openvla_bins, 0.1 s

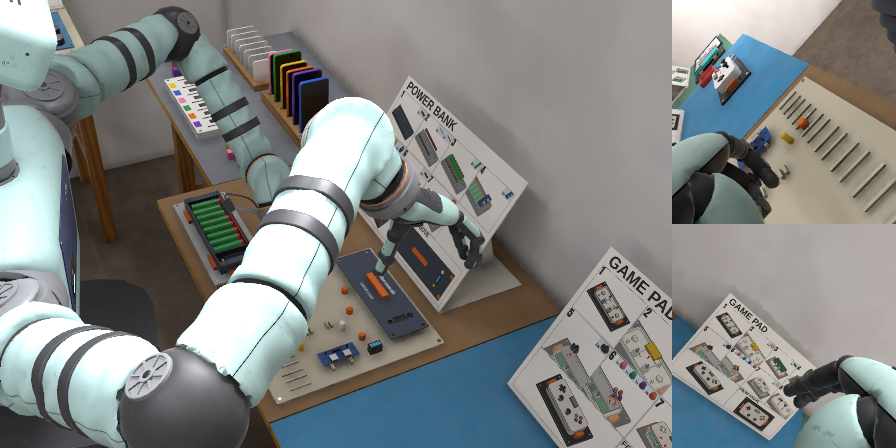R 97 41 861, -2 77 63, 97 -13 20, 81, tips 13 -10 103, 18 89 104, 3 89 105. L -102 103 1457, -3 77 64, -44 -58 68, 31, tips 13 -8 93, 13 -69 92, 5 -36 62. Base. Camera 1064, 2 -77 -63

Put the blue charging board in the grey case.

128 128 128 128 128 128 255 128 128 128 128 128 128 128 128 128 138 136 119 128 103 107 97 128 130 126 127 124 129 128 128 128 128 128 128
